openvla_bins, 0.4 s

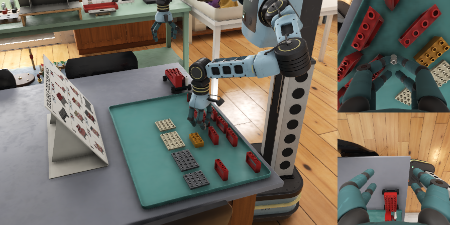R -22 -387 1759, 3 85 52, 95 -18 24, 80, tips 19 -48 131, 19 48 131, -19 48 131, -19 -48 131. L 118 40 1299, 3 85 52, -55 45 -70, 8, tips 18 12 131, 19 -12 131, -19 -12 131, -19 12 131. Base. Camera 1510, -3 -85 -52

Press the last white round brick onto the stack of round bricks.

128 128 128 128 128 128 183 128 128 128 128 128 128 128 128 128 128 128 128 126 111 122 128 128 128 15 128 128 128 128 128 128 128 128 128 128 128 128 128 128 128
